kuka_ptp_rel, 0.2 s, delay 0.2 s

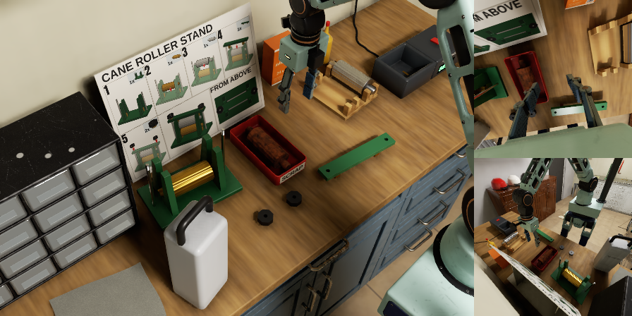R joints 23 44 12 88 -11 49 -3, 568 -141 959, 0 0 -100, -7 -100 0, 68. Torso joints 430. Base. Camera -9 615 1876, 45 -44 -77, -68 -73 1

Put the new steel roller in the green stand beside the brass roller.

PTP_REL {A1 3.79, A2 2.17, A3 1.20, A4 -3.98, A5 -1.01, A6 2.23, A7 -3.43}
